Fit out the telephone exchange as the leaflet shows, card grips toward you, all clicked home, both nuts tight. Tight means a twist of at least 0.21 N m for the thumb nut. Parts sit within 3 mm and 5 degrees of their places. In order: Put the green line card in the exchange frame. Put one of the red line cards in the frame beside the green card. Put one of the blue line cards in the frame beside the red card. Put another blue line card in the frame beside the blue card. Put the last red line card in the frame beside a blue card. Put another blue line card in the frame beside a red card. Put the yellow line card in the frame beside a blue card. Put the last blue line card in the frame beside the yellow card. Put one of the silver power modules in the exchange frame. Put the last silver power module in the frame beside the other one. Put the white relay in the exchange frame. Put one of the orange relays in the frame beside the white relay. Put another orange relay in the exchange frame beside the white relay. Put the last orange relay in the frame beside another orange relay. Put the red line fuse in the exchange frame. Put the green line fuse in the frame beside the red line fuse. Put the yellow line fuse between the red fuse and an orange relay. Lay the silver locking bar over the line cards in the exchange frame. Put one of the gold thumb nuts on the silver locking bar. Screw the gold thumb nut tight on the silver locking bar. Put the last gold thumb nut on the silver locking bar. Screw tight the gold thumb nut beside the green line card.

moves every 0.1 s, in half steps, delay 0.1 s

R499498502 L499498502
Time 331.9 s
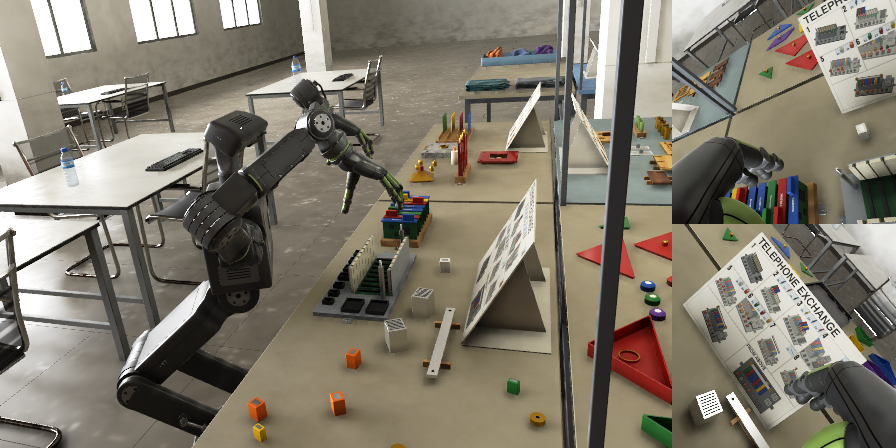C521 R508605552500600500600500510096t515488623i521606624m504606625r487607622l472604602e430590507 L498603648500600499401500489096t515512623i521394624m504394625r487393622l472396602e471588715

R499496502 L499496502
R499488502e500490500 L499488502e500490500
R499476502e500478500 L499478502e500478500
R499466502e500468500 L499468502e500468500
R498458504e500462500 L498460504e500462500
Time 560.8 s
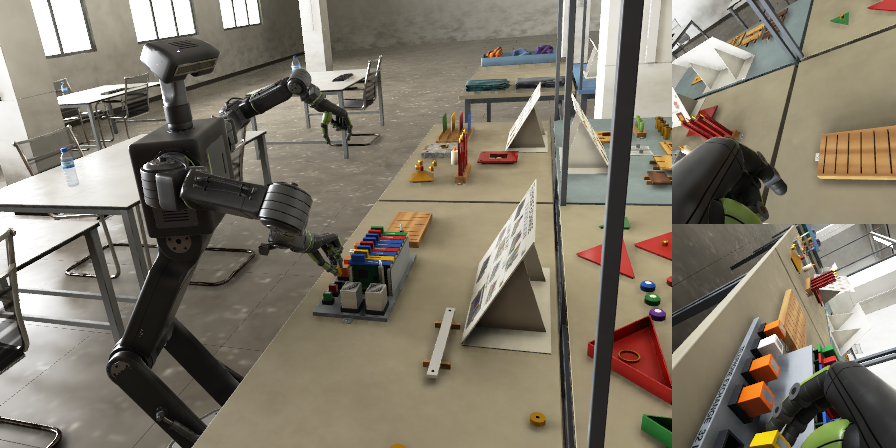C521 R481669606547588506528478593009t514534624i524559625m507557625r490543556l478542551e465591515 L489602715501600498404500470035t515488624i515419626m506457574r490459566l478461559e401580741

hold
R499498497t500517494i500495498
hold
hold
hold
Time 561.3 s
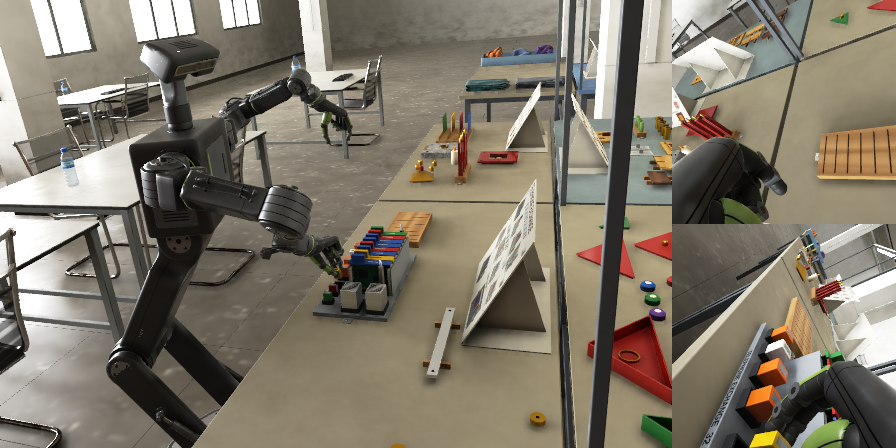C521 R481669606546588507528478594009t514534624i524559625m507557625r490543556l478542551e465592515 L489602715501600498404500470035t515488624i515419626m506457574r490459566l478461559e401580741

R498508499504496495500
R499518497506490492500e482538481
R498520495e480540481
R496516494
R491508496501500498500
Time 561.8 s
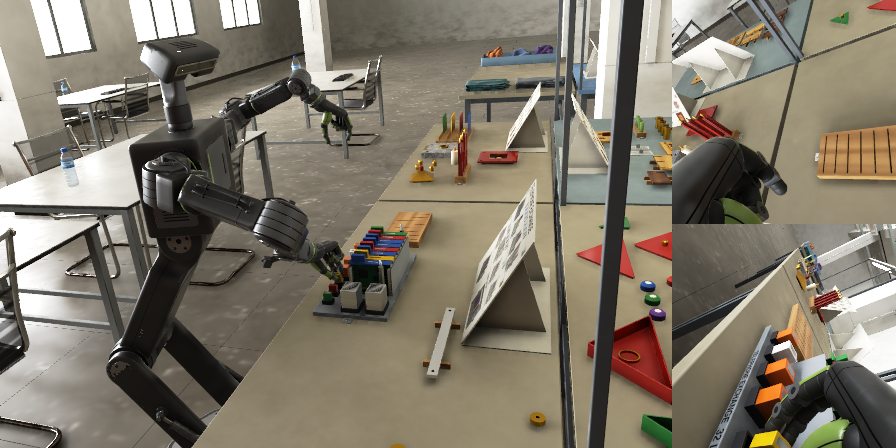C521 R481673605549586511523475594009t514534624i524559625m507557625r490543556l478542551e461599511 L489602714501600498404500470035t515488624i515419626m506457574r490459566l478461559e401580741

R487502495500500500500t501517495
R494498498493500512500
R503498503483500525500
R509502508478498532500
R510504507480500531500
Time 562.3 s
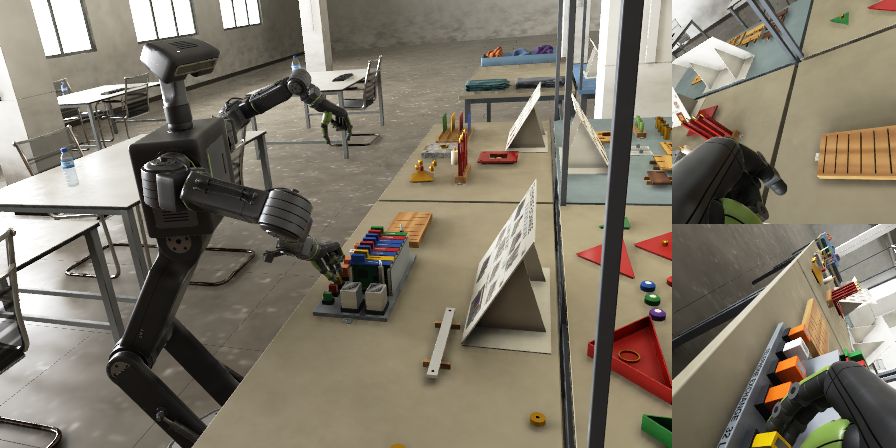C521 R481674606533594501525491596009t514533625i524558625m507557625r490543556l478542551e467589519 L489602715501600498404500470035t515488624i515419626m506457574r490459566l478461559e401580741

R507508503488502519500
R504514502t502518494i499496499
R500516500
R499516497
R499514497
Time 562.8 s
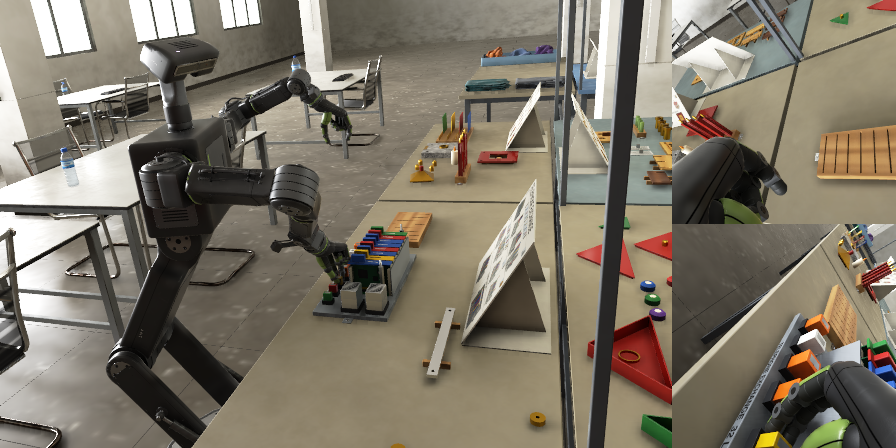C521 R482676606528596497526495596009t514534624i524558625m507557625r490543556l478542551e469584524 L489602714501600498404500470035t515488624i515419626m506457574r490459566l478461559e401580741

hold
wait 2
R499508497t503514496i499498499m499492497
R499506497t501505499i500499500m500497499
R499502497t500499500i500501500m500501500
R497498497t500497500i500503500m500503500
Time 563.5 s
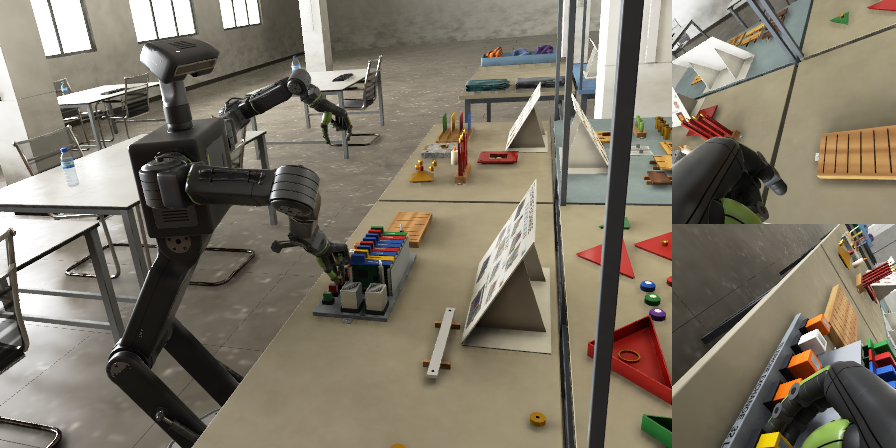C521 R482676606528596497526496596011t514532625i524558625m507557625r490543556l478542551e470584524 L489602715501600498404500470035t515488624i515419626m506457574r490459566l478461559e401580741

R497484497t500495500i500505500m500505500
R500468496t501494500i500507501m500509500r500500503l501498502e501464503
R499446491500502500500t501497500m500507500r500499504l501498506e497448501
R495430485502506501500r500498507l500499504e490434487
R495420465501516503500r500499504l500499502e478428469
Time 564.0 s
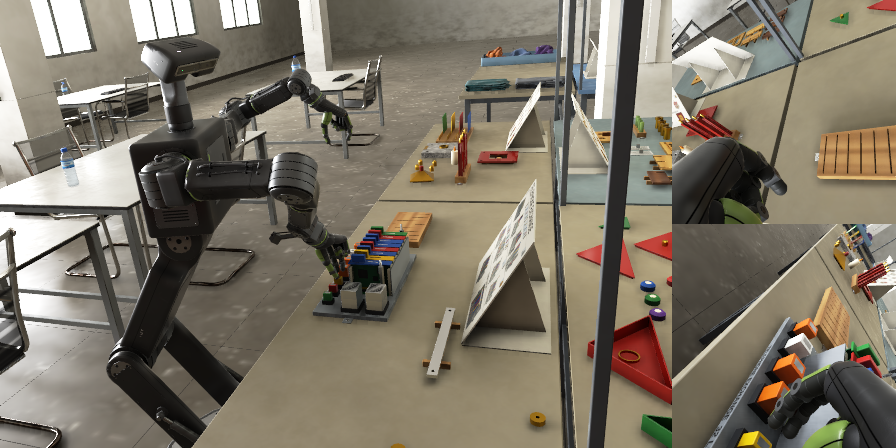C521 R482666605528596497528495596025t514526625i524566626m507567625r490541561l479540556e468574523 L489602715501600498404500470035t515488624i515419626m506457574r490459566l478461559e401580741

R496418444500524504500r500501503l500500502
R497420431502532505500t500501500r500500502e453446432
R503424425501536507500r500499503e443468419
R521442420501542507500l500500502e442490421
R542462416503548508500e447502434
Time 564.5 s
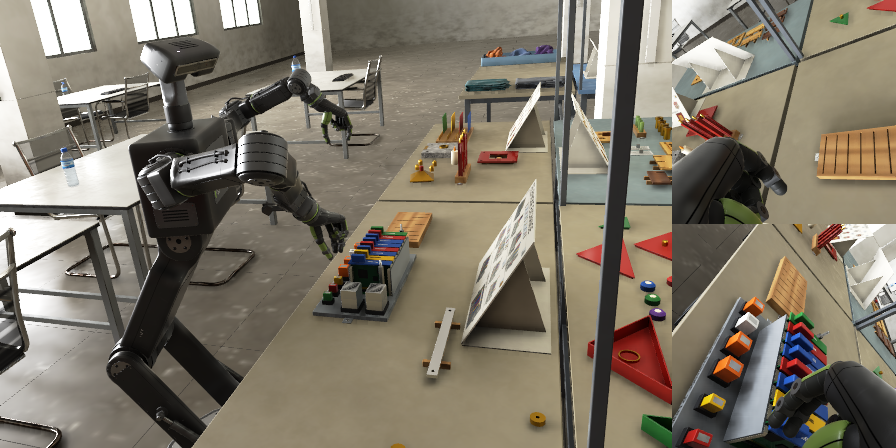C521 R483646586521597491556496582024t515527625i524566626m507567625r490540565l478540558e455562504 L489602714501600498404500471035t515488624i515419626m506457574r490459566l478461559e401580741

R560486419505552509500
R576504423506552507500e479524472
R581520432506550507500e493538482
R579528436504548506500
R578532438505546504500
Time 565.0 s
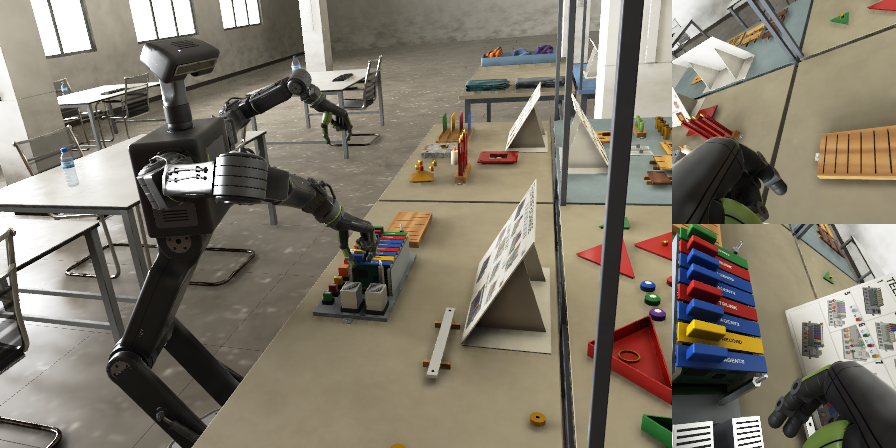C521 R505649565507599489590499543024t515527625i524566626m507567625r490540566l478539559e450569496 L489602715501600498404500470035t515488624i515419626m506457574r490459566l478461559e401580741

R578532438507546503500
R578534438508546501500
R580536438506546500500e521524517
R580536438506546500500e528524527
R580534438506546500500e529528530
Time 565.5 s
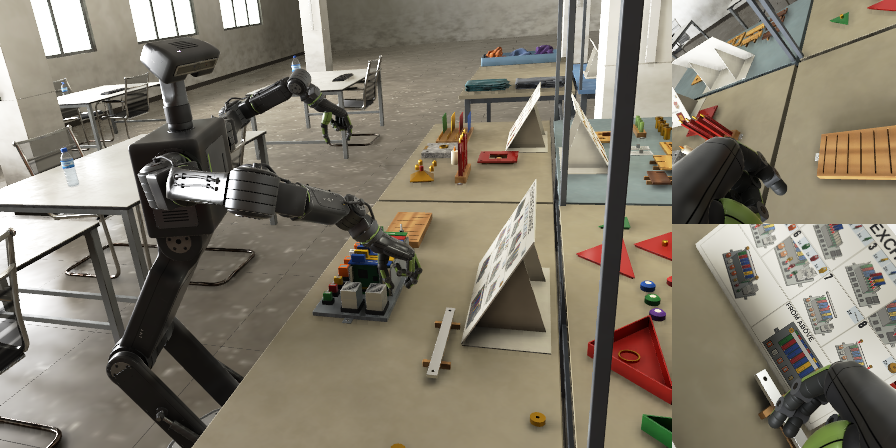C521 R528659548500600495600500500024t515527625i524566626m507567625r490540566l478539559e455576500 L489602714501600498404500470035t515488624i515419626m506457574r490459566l478461559e401580741

R580532440507544499500e528530531
R574532444508542497500
R558526455505534498500
R539516469503524497500
R520506484501512498500
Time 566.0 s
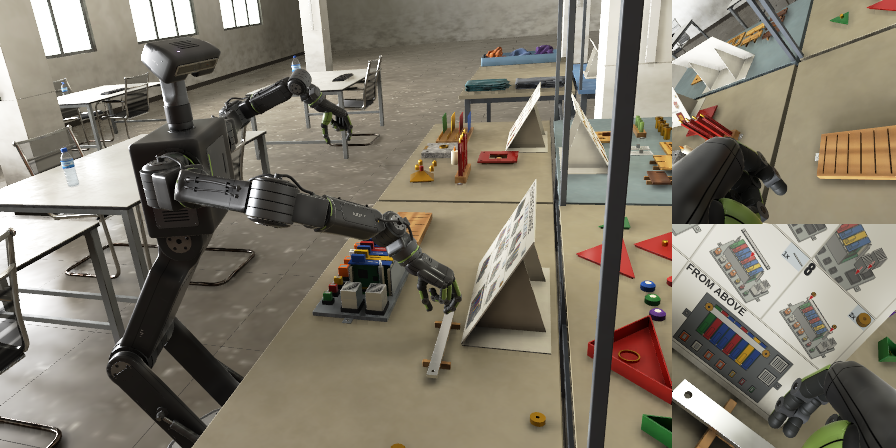C521 R543666537500600500595500470024t515527625i524566626m507567625r490540566l478539559e461584507 L489602715501600498404500470035t515488624i515419626m506457574r490459566l478461559e401580741

hold
R498498499501500498500
R498498499
R499500497t500494500i500505500m500505501
R498512495
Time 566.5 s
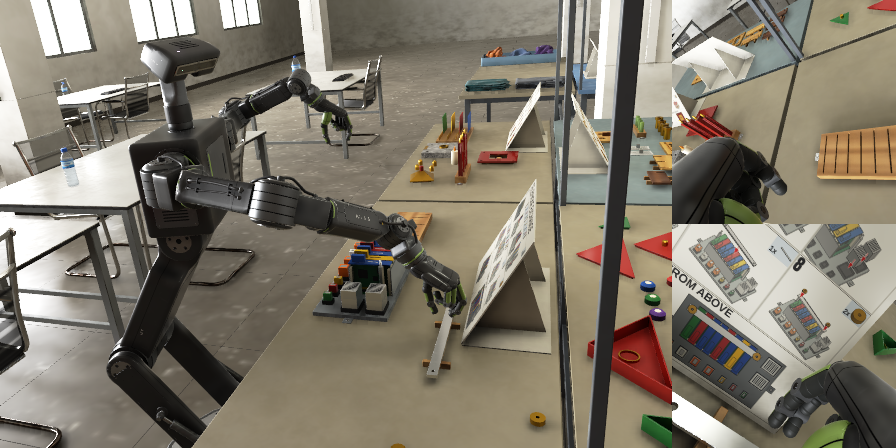C521 R544667537500600501595500469030t515524625i524569626m507570626r490540566l478539559e461585508 L489602715501600498404500470035t515488624i515419626m506457574r490459566l478461559e401580741

R495528491i500504500m500504500
R492542488
R492550488
R495544491e504524510
R497534497e507516514
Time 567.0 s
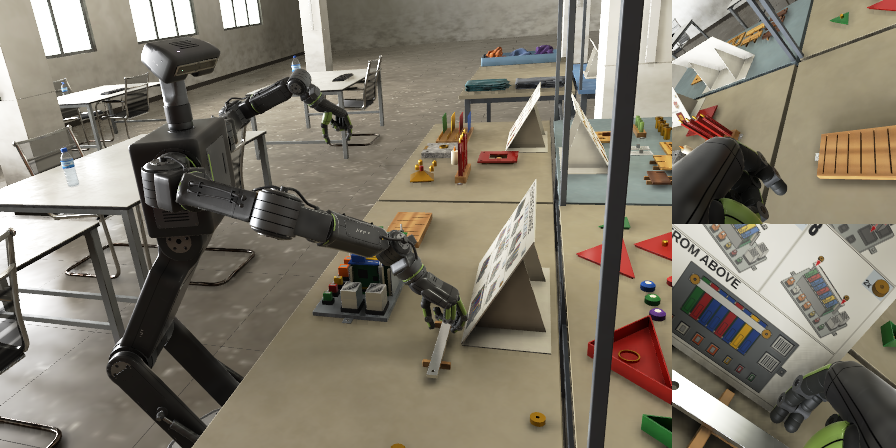C521 R543678535500600501595500469035t514522625i524571626m507572625r490540566l478539559e461591509 L489602714501600498404500470035t515488624i515419626m506457574r490459566l478461559e401580741

R496518498
hold
hold
hold
R499496497t501507500i500494500m500488500
hold
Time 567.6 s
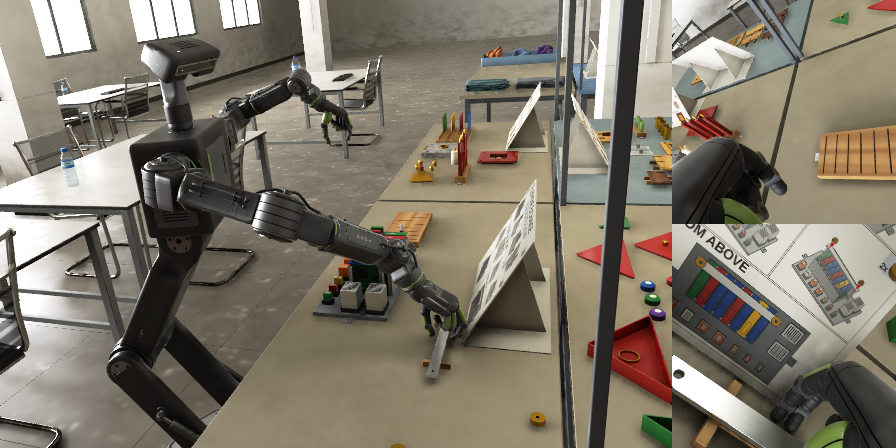C521 R543680535500600500595500469035t514522625i524571626m507572625r490540566l478539559e462592510 L489602715501600498404500470035t515488624i515419626m506457574r490459566l478461559e401580741

R499496497t500507500i500493500m499494500
Rt500506500i500493500m499501500
Rt500508498i499496499m499495498l501500500
Rt502521492i498491496m500486494r500500498l501500498
Rt503531486i497485493m499483492r500500497
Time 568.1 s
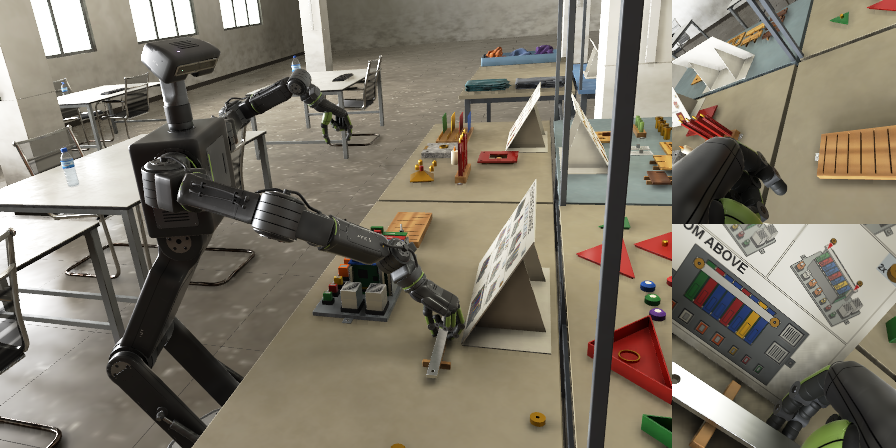C521 R543680534500600500595500469018t515530625i524563626m506563626r490540566l479539559e462592510 L489602715501600498404500470035t515488624i515419626m506457574r490459566l478461559e401580741

R498496499t503527489i498487495m499486494r500500497l501500497
Rt503527489i498486495m499485493r500500497
R498490499t503528489m500484493r500500497l500500498
R498464499t503527489r500500497l500500498
R497436503t502526490i499487496m500485494r500500497l500500498
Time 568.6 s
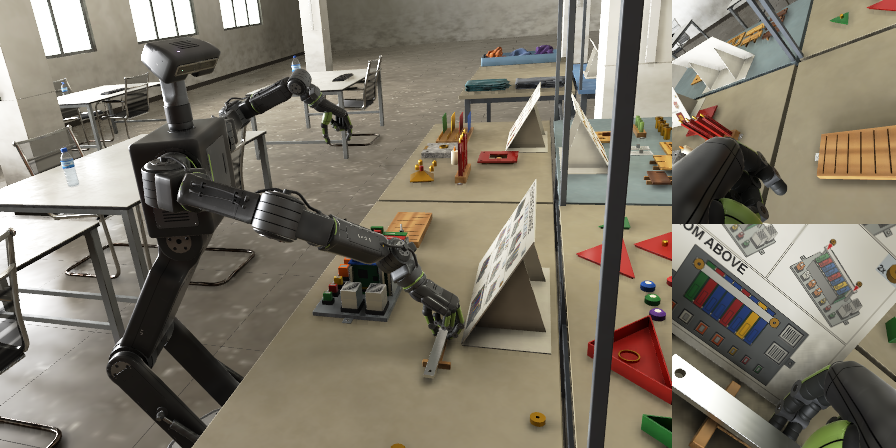C521 R543677535500600500595500469016t515531624i523562625m506562625r490540561l479540555e461590509 L489602714501600498404500470035t515488624i515419626m506457574r490459566l478461559e401580741

R492426525t502524491i499488496m499486494r500501497l500501498
R484432552t502522492i499489497m499487494l500501498e507462505
R480446578t501521493i498490497r500501498l500501498e517468520
R478462593497500501500t501519494i498491497m499488495e522476535
R476468598t501518494m499489495r499501499l500501499e527486544
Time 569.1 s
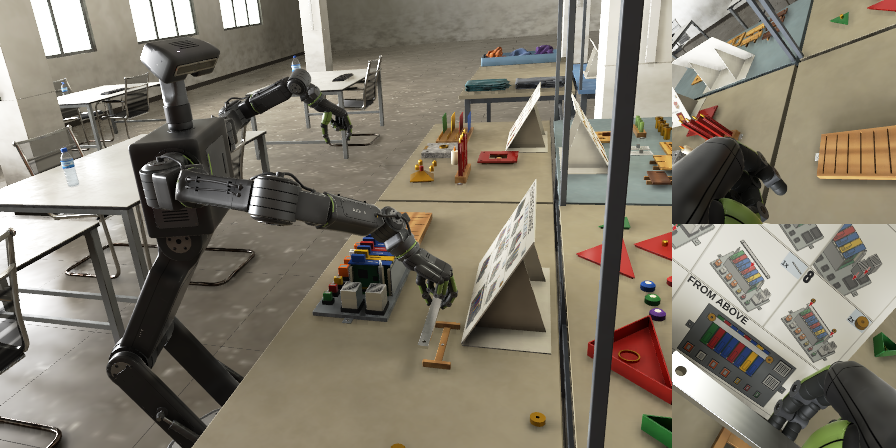C521 R539661550501600500595499469017t515530624i523562625m506562626r490541557l478541552e463581511 L489602714501600498404500470035t515488624i515419626m506457574r490459566l478461559e401580741

R476468598t501517494i499492497e524486545
R475466596m500490496r500501499e525484550
R476466594t501519494r500502499e523482553
R476466594t502523492i499490497m500488494e524486560
R477468596t502524492m499487494e523490564
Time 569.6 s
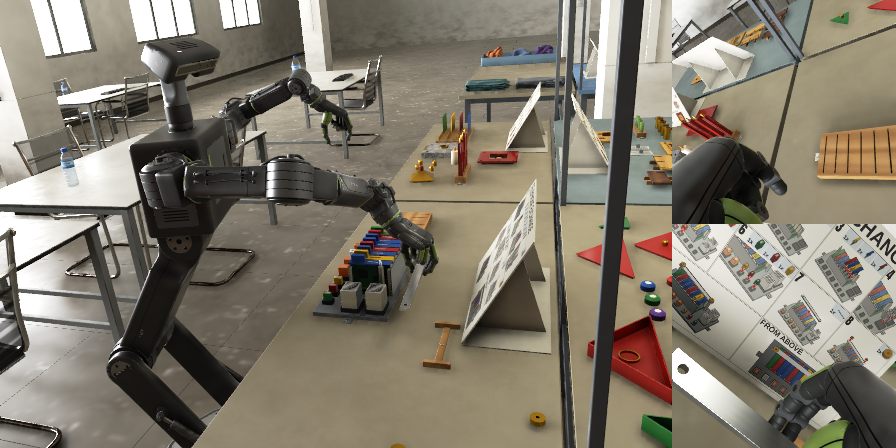C521 R534654575501600499595499468017t515530624i523562625m506562626r490543556l478542551e469577525 L489602715501600498404500470035t515488624i515419626m506457574r490459566l478461559e401580741

R477468596e521486569
R477470595
R476468594
R477466596t501521492i498491497m500488494
R476470594497500501500e507490586
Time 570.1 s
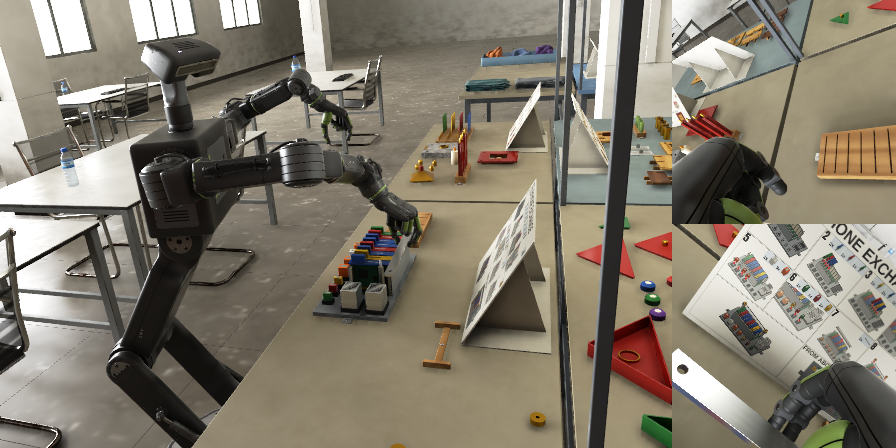C521 R527645604500600499595500468016t515530624i524562625m506562626r490543556l478542551e474574544 L489602715501600498404500470035t515488624i515419626m506457574r490459566l478461559e401580741

R478474588t501520493
R483490567e501514559
R487510540t501522493e501532538
R493510517e501528518
Re501510509
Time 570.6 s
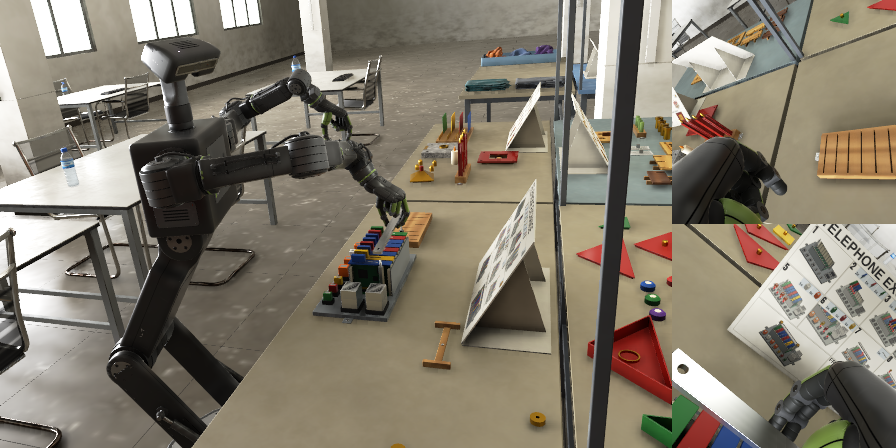C521 R523644620499600498595500468017t515530624i523562625m507561626r490543556l478542551e474578557 L489603715501600498404500470035t515488624i515419626m506457574r490459566l478461559e401580741

hold
hold
R498496499
Rt501520493
R499502497500498500500i499492498
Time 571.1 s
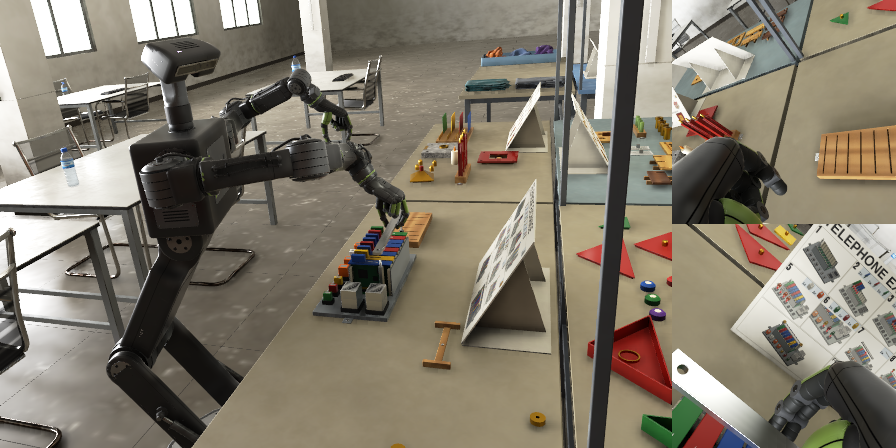C521 R523644620500600498595500469017t515530624i523562625m507561626r490543556l478542551e474577558 L489602715501600498404500470035t515488624i515419626m506457574r490459566l478461559e401580741

R501512498498496499500e500518500
R501518498498496499500e501526507
R499516497e501524503
R496514498e499524502
R498510499t501519494m499489495e499524502
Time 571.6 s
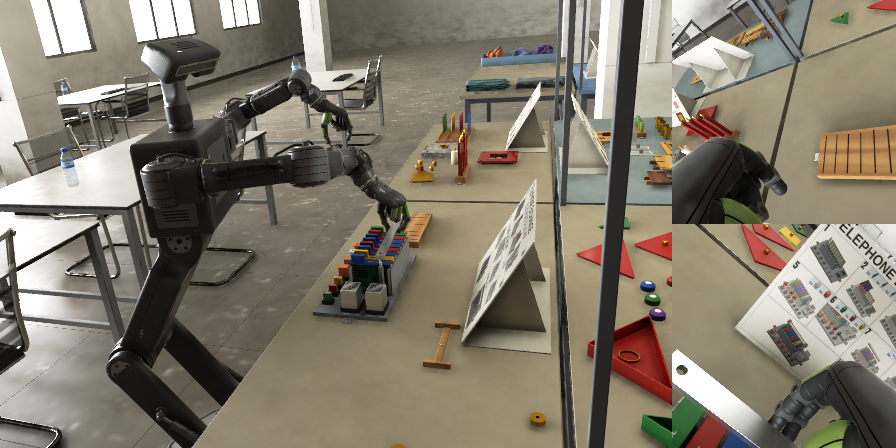C521 R524648620500600497596499471017t515530624i523562625m507561626r490543556l478542551e474583557 L489602715501600498404500470035t515488624i515419626m506457574r490459566l478461559e401580741

R499508497e499520502
R500504494e499518497
R502498496t500518494i500493498e499516502
R497498501e497516501
R495498502e497514501
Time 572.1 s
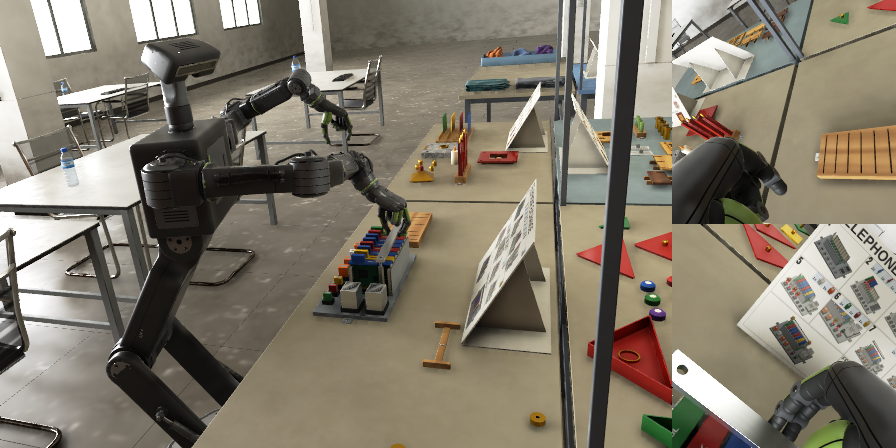C521 R524650620500600497596499471017t515530624i524562625m506562626r490543556l478542551e474588557 L489602715501600498404500470035t515488624i515419626m506457574r490459566l478461559e401580741

R492498499e498514499
R493498497501500498500e498516495
R496498494e498516495
R499500493502500501500e498514495
R502498494e498516499
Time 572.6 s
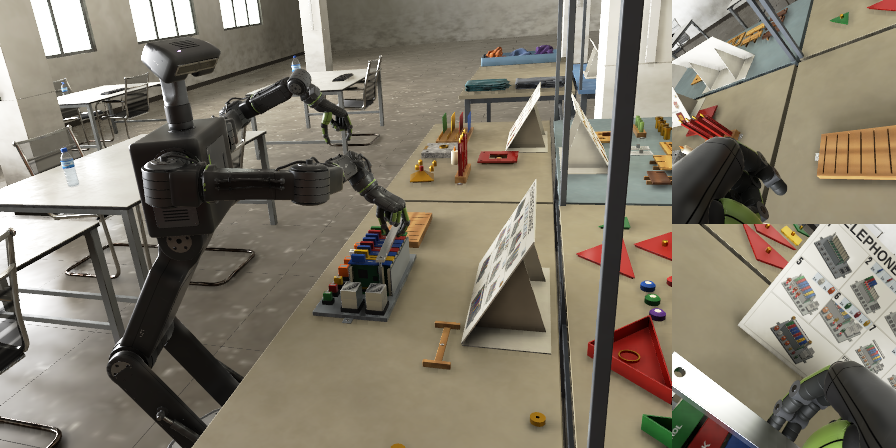C521 R523650620501600498596499471017t515530624i524562625m506562626r490543556l478542551e474592555 L489602715501600498404500471035t515488624i515419626m506457574r490459566l478461559e401580741

R502502496e497516501
R499502502501500498500e498516506
R498500504e497518507
R495502502e497518507
R496500500
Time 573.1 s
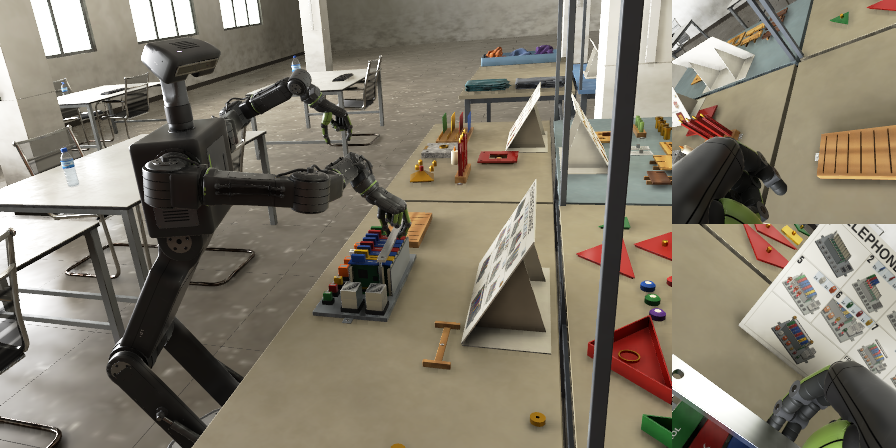C521 R524651620501600499596499471017t515530624i524562625m506562626r490543556l478542551e473596555 L489602715501600498404500470035t515488624i515419626m506457574r490459566l478461559e401580741

R496502498
R497500497
hold
hold
hold
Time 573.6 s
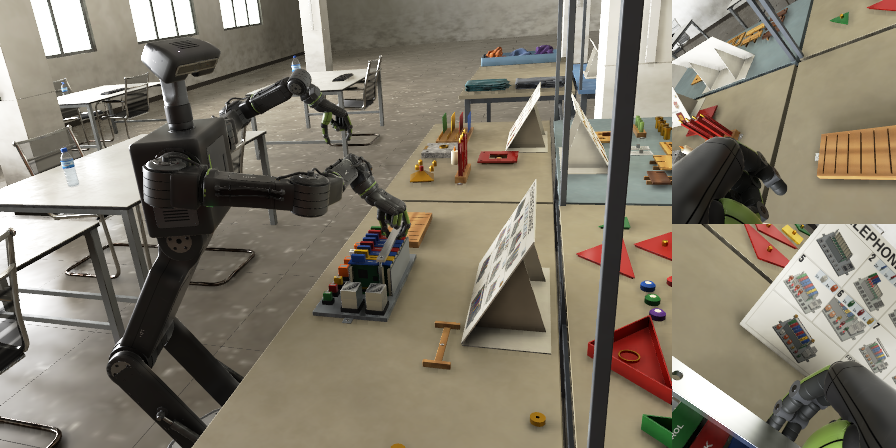C521 R524652620501600499596499471017t515530624i524562625m506562626r490543556l478542551e473597555 L489602715501600498404500470035t515488624i515419626m506457574r490459566l478461559e401580741

hold
R497480497507500499500
R498466495512500497500t502518494i499494498
R496476494510502496500
R495494496
R496506498500502500500
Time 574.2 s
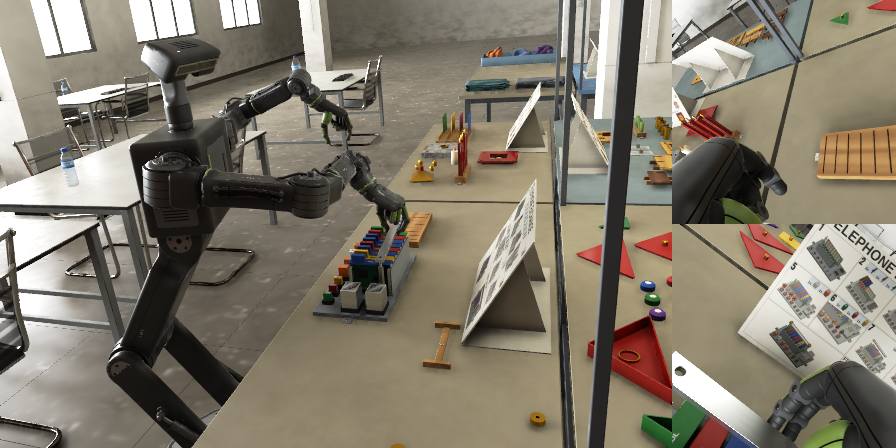C521 R523648620503600505595499470017t516530624i524562625m506561626r490543556l478542551e473596551 L489602714501600498404500470035t515488624i515419626m506457574r490459566l478461559e401580741

R498510499500502500500t501519494i499493498m499488495
R496508500
R496502500
R494498498
R495498496
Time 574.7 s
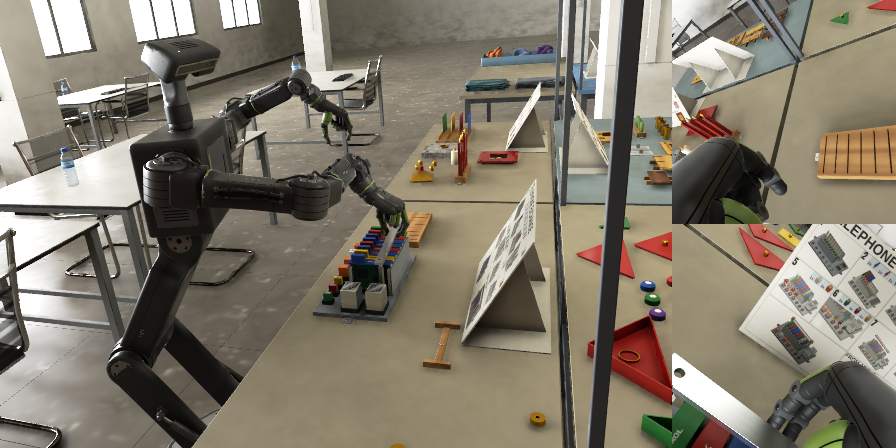C521 R523650620503600505595499469017t515530624i524562625m506562626r490543556l478542551e473598552 L489602715501600498404500470035t515488624i515419626m506457574r490459566l478461559e401580741

R499498493
R501496492
R503496497503500499500
R503498499
R499500502
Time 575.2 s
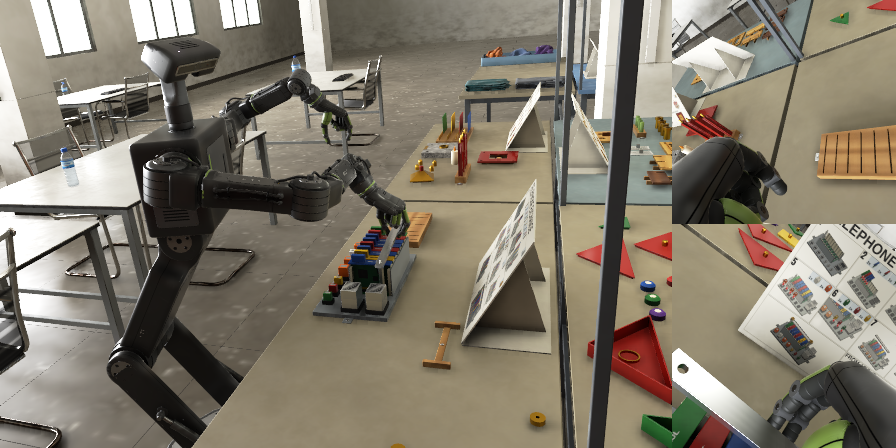C521 R524650619503600506595499469017t516530624i524562625m506561626r490543556l478542551e473598551 L489602715501600498404500470035t515488624i515419626m506457574r490459566l478461559e401580741

R494500504
R493500501
R492500499503500499500
R495502496
R500502496500500500500
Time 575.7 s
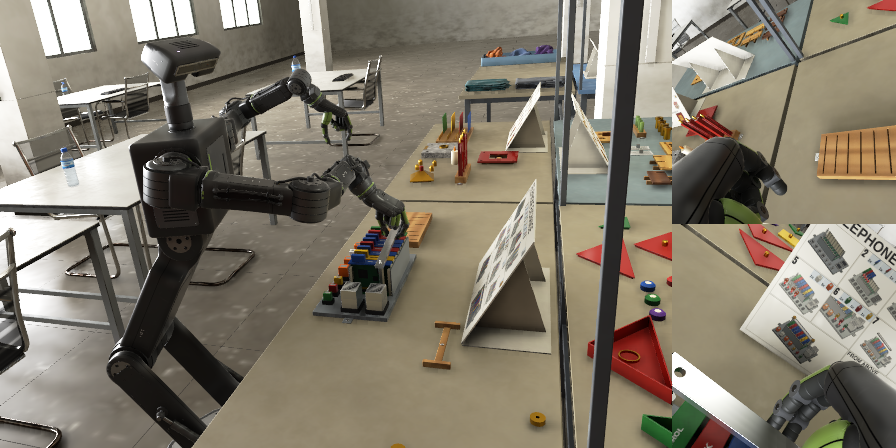C521 R523651620504600507595499469017t515530624i524562625m506562626r490543556l478542551e473599550 L489602715501600498404500470035t515488624i515419626m506457574r490459566l478461559e401580741

R500502496
R498500499
hold
R498498499
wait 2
R498500499490500502500
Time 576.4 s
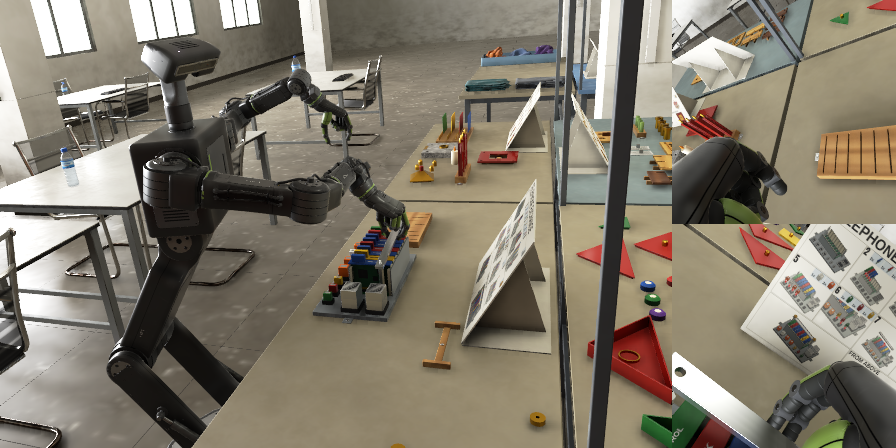C521 R523652620503600507595499469017t515530624i524562625m506561626r490543556l478542551e473599551 L489602715501600498404500470035t515488624i515419626m506457574r490459566l478461559e401580741

R499502502481500503500
R498504504484500502500
R497504501
R496502498497500501500
R496500498498498499500
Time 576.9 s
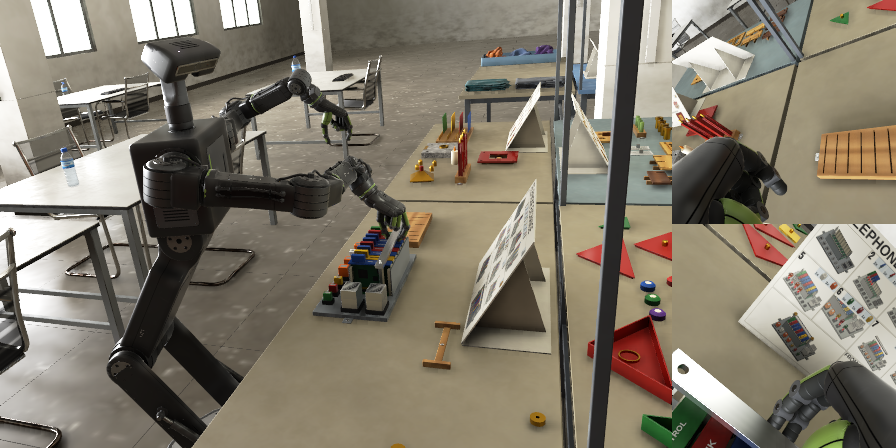C521 R523654620501600497595498470017t515530624i524562625m506562626r490543556l478542551e473599557 L489602715501600498404500470035t515488624i515419626m506457574r490459566l478461559e401580741

hold
R499498497500502500500
R502496496
R502496496500502500500
R499498497t501518494m500488494
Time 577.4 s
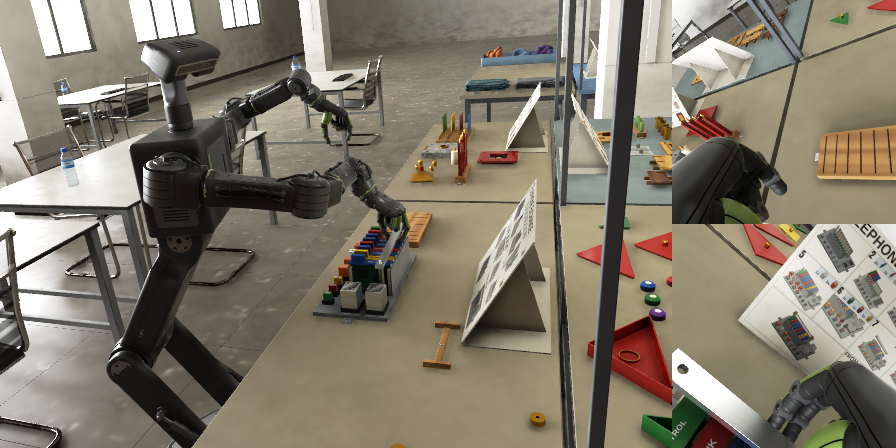C521 R524654620501600496595497469017t515530624i524562625m506562626r490543556l478542551e473599557 L489602715501600498404500471035t515488624i515419626m506457574r490459566l478461559e401580741

R496500498
R496504500497498501500
R496506500495498502500
R496510500
R496514500497500501500t501520494m499487494
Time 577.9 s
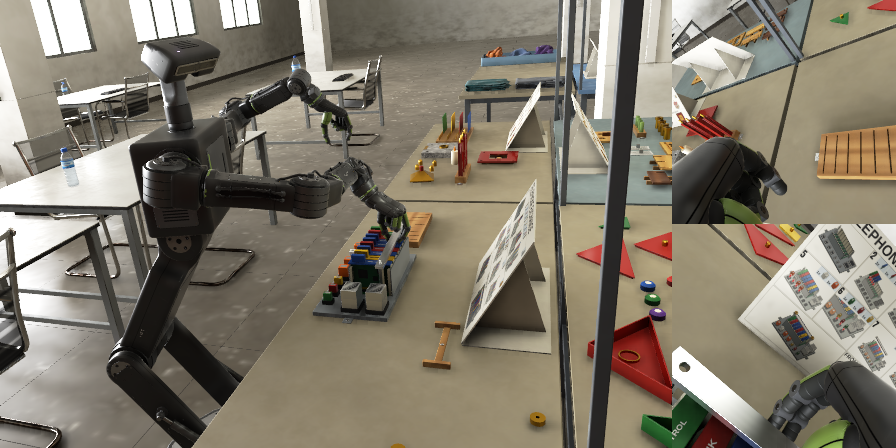C521 R524655620501600494595497470017t515530624i524562625m507561625r490543556l478542551e472599558 L489602714501600498404500470035t515488624i515419626m506457574r490459566l478461559e401580741

R496512498497500501500t501521493i498492497m499487493
R496510498t502522492i498491497m499486493
Rt502523492
Rt503526491i498490497m499485494
Rt503527490i498489497m499484493
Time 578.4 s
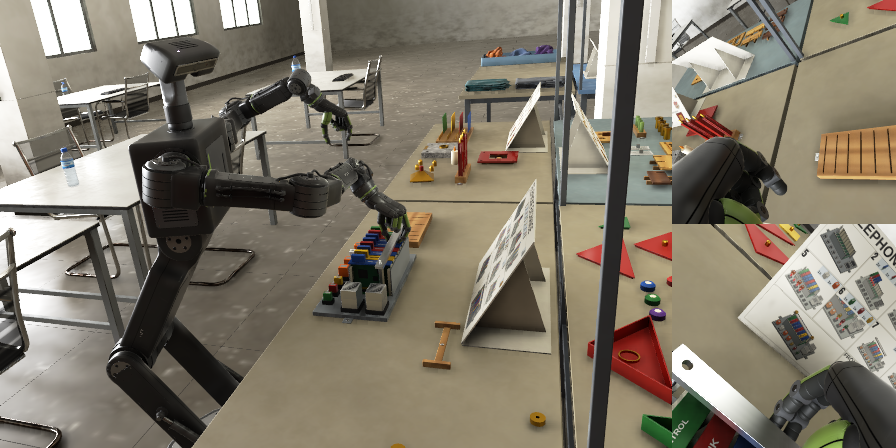C521 R524655620501600492595497470016t515530624i523562625m506561625r490543556l478542551e472599559 L489602715501600498404500470035t515488624i515419626m506457574r490459566l478461559e401580741

R494502498497500503500
R494496498492500503500t503526490m500485493
R496498498493500501500t503525491i499490496
R496502498496500500500t502523492i499491497m499486494
R499504497497502501500t502522492i499492497
Rt502521493m499487494
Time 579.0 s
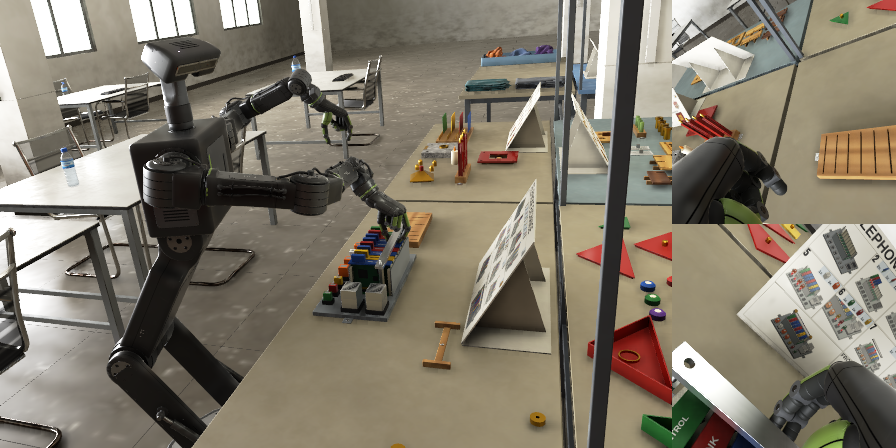C521 R524655620499599487595497470016t515530624i524562625m506561625r490543556l478542551e472598562 L489602715501600498404500470035t515488624i515419626m506457574r490459566l478461559e401580741

Ri499493498
R495504496500498500500
R494504498
R494504498500498500500
R494506498
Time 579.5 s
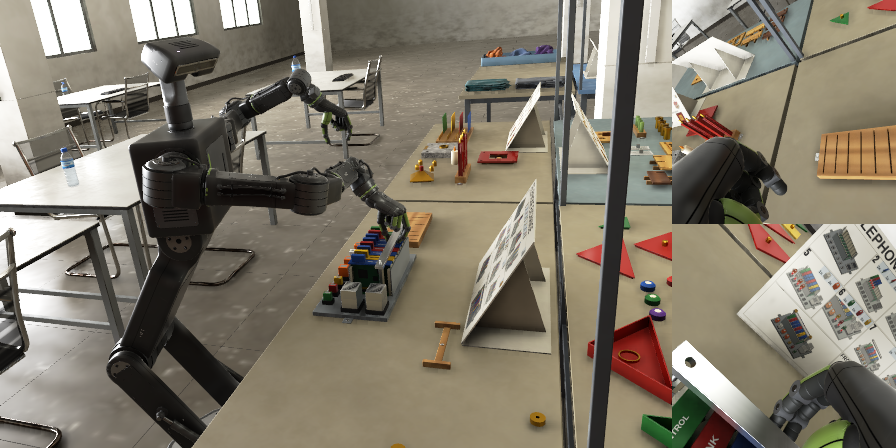C521 R524655620500599487595497470016t515530624i524562625m506561625r490543556l478542551e472598561 L489602715501600498404500470035t515488624i515419626m506457574r490459566l478461559e401580741

R497508497
R497512497502502501500
R496516498t502522492i498491497
R498518499t502523492m499486494
R499512497i499493498m500492497e495520507
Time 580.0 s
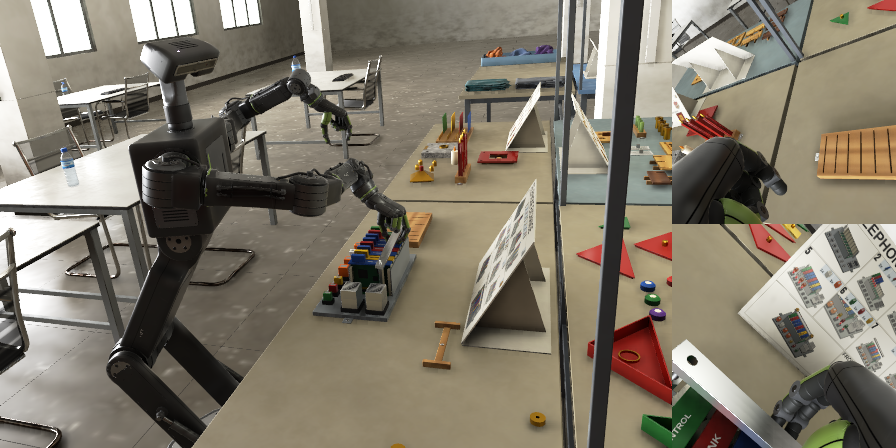C521 R524657620500599488595496470000t516544620i523556623m506553621r490543556l478542551e472600562 L489602715501600498404500470035t515488624i515419626m506457574r490459566l478461559e401580741

R494510498t500505498
Rt500504499i500497500m500498501
Rt500502500i500498500m500499501
Rt499499501i500500501m500500501
hold
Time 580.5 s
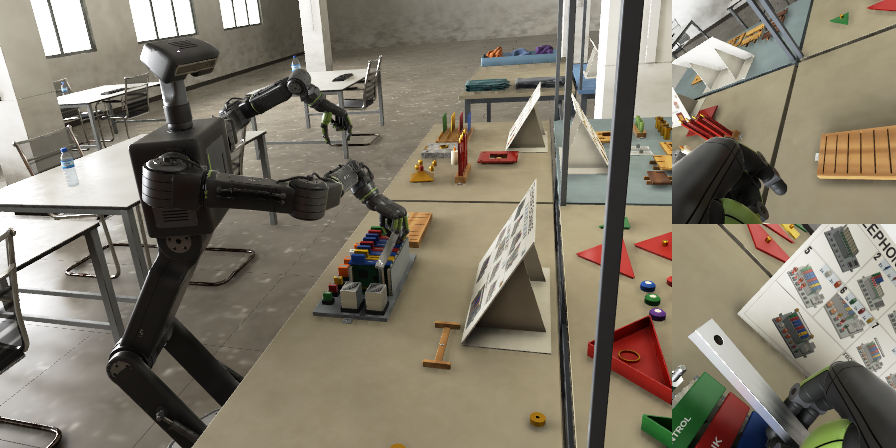C521 R524657620501599488595496470000t516544621i523555623m506551623r490543556l478542551e472601562 L489602715501600498404500470035t515488624i515419626m506457574r490459566l478461559e401580741

R492504499t500501500
R492498499504500502500t500501499i500501500m500501500
R494494498t500498499i500503499m500503499
R494492498t500496500i500504500m500505500
R496488498t499489502i501508501m500511502r500498504l501498502
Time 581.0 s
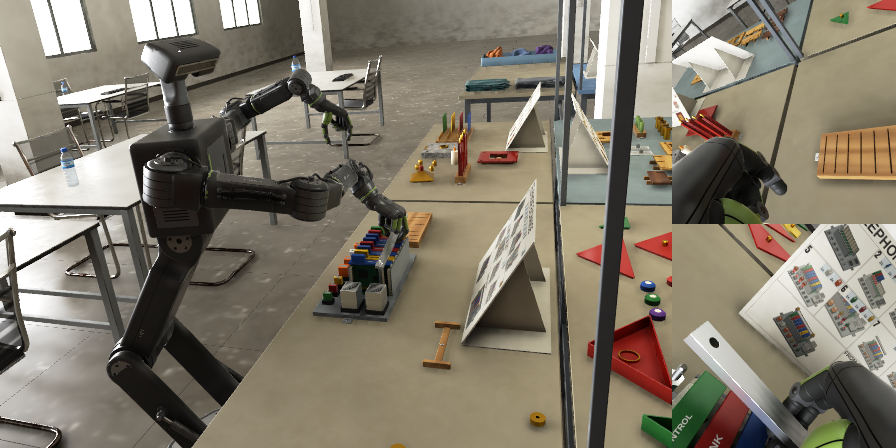C521 R523656620500599490595497470001t517541621i523559623m506555622r490543556l478542551e472601560 L489602715501600498404500470035t515488624i515419626m506457574r490459566l478461559e401580741

R496488498503500499500t499486504i501507502m500512503r500499503l501497503
R499490497t498486503i500506501m500511502r500498506l500499504
R499492497t499493502i500501501m500507501r500500504l500499503
Rt500499500m500502500r500500504
Rt500502500i500499500m500498500r500500502l500500502
